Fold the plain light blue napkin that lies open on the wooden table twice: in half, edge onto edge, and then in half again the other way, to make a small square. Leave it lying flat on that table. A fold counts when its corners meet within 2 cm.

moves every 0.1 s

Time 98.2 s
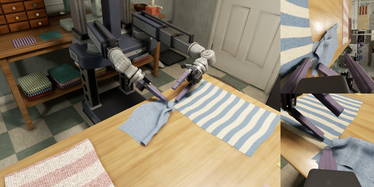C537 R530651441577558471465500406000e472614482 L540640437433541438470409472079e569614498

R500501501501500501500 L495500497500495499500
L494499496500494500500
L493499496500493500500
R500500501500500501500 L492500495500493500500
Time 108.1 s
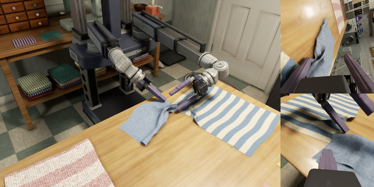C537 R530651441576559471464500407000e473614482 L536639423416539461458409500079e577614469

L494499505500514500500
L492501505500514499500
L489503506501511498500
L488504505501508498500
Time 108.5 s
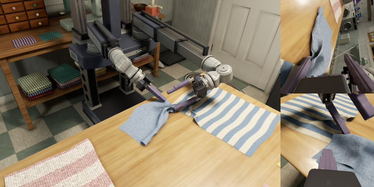C537 R530651441576559471464500407000e473614482 L533639425411540477458410507079e578614462

L490505504501504497500
L493506502501502497500
L496504501501500498500
hold
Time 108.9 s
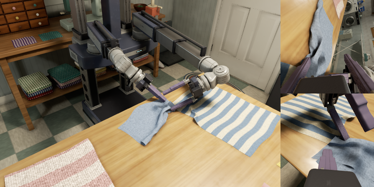C537 R530651441576559471464500407000e473614482 L530641426412543481455411508079e575614461

hold
hold
hold
L500500500500500499500
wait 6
L501500500
L502500499
L503500497
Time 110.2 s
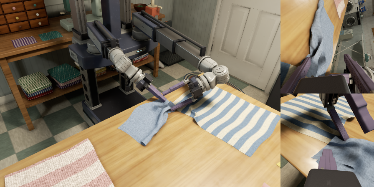C537 R530651441576559471464500407000e473614482 L530642426412544481454411507078e575614461

L505500495
L506500494
L507500494
L507500494
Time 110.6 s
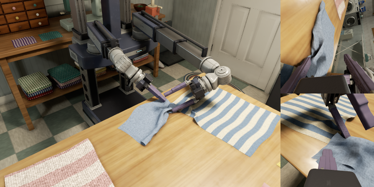C537 R530651441576559471464500407000e473614482 L532642424412544481454411507078e576614459

L507500494
hold
hold
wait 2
L502500498
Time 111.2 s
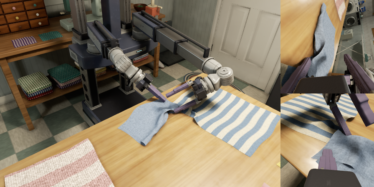C537 R530651441576559471464500407000e473614482 L533642423412543481455411507078e578614457

hold
L504500496
L506500495
L507500494
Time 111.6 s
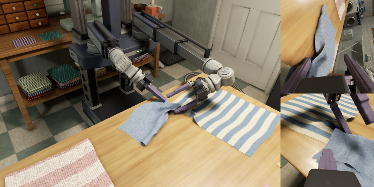C537 R530651441576559471464500407000e473614482 L534642422412543481455411507078e579614456

L507500495
L506500495
L506500495
hold
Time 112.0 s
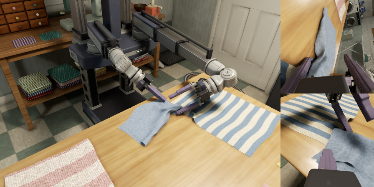C537 R530651441576559471464500407000e473615482 L536642420412543481455411507078e580615454

hold
L501499500
hold
hold
L503494499500498502500
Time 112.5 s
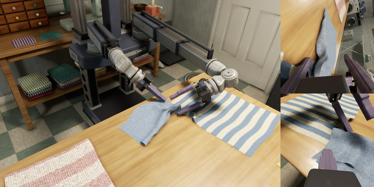C537 R530651441576559471464500407000e473615482 L537642420412544481454411507079e581615454

L507490499500495505500
L513487502500491507500
L516486506500488507500
L517487510501486507500
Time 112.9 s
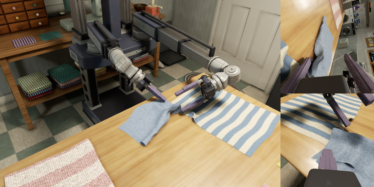C537 R530651441576559471464500407000e473614482 L541638420412537471461408503079e585614460

L517490512502485506500
L515494512504485504500
L513498513505484503500
L509501514506485502500
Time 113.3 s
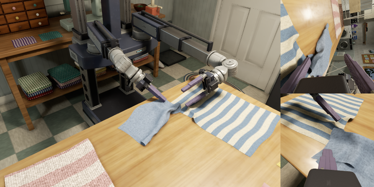C537 R530651441576559471464500407000e473614482 L548636425417533455467406491079e586614474

L504502516505486502500
L499502517505487501500
L494502517504489501500
L492504514503492499500
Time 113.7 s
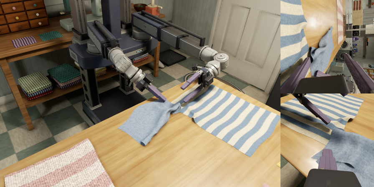C537 R530651441576559471464500407000e473614482 L547637432426535442472406478079e581614488

L492505510502496498500
L495503506
hold
hold
hold
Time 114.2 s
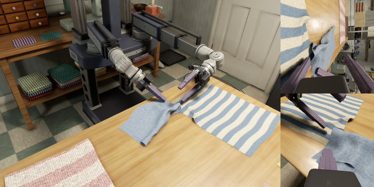C537 R530651441576559471464500407000e473614482 L546638434428537441471407476079e577614492

L500495499498496502500
L500490496497493503500
L497489489496492504500
L494491481497493503500
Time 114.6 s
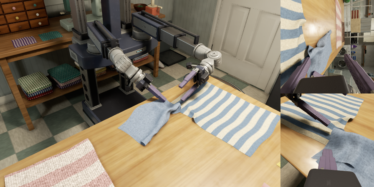C537 R530651441576559471464500407000e473615482 L545635431432532434477405478079e575615494

L489494477
L485499476500498500500
L486508479503500497500
L488516483506500495500
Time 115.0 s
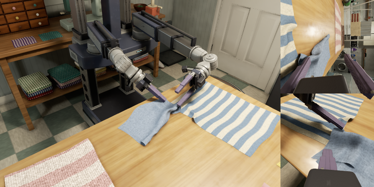C537 R530651441576559471464500407000e473614482 L540636423434534433476406476079e570614488

L492518490507500494500
L495516495506500494500
L499510499504500496500
hold
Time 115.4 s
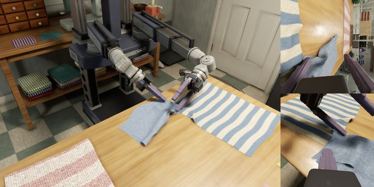C537 R530651441576559471464500407000e473614482 L538642421437543436470410469078e567614483

hold
L500500500
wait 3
L500500500
hold
hold
L500500500500500499503
R500497500502499498500
R500490501504499493500
R498485498511499489500
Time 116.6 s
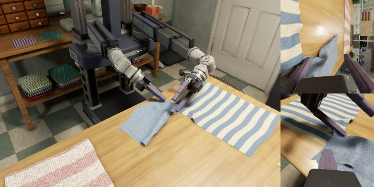C537 R530650441578557473465504406000e472614481 L538642421437543436470410469078e566614483

R495484492519497487500
R493485486525495487500
R493484483527494489500
R493485482528493491500
